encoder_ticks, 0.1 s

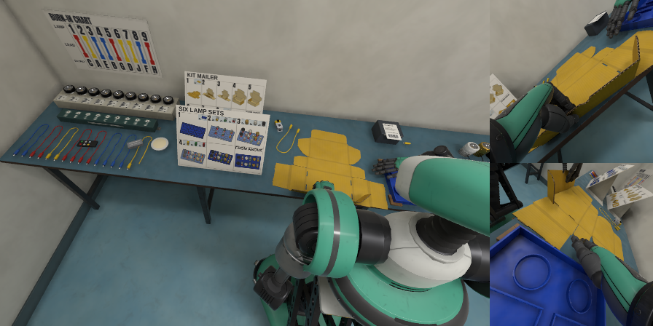R joints 49 38 -41 47 91 -83 -97, 522 -323 814, 0 0 -100, 3 100 0, 30, tips 55 104 74, 27 143 97, 5 153 102, -18 145 97, -40 123 85. L joints -21 14 -32 131 -25 -57 28, 345 55 846, 24 -4 -97, -96 16 -25, 0, tips 16 -37 124, 22 -50 125, 3 -49 124, -13 -47 122, -27 -48 109. Torso joints 313. Base. Camera -171 385 1746, 58 4 -82, 13 -99 5
2610,2486,1586,2587,3083,1106,945,30,55,104,74,27,143,97,5,153,102,-18,145,97,-40,123,85,1804,2203,1689,3542,1768,1403,2367,0,16,-37,124,22,-50,125,3,-49,124,-13,-47,122,-27,-48,109,313,0,0,2048

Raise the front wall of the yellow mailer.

2610,2485,1586,2587,3083,1106,945,30,56,104,74,27,143,98,5,153,102,-17,145,98,-39,123,85,1781,2189,1673,3557,1731,1378,2382,0,19,-71,107,18,-29,116,4,-45,121,-11,-42,119,-27,-48,109,313,0,0,2048
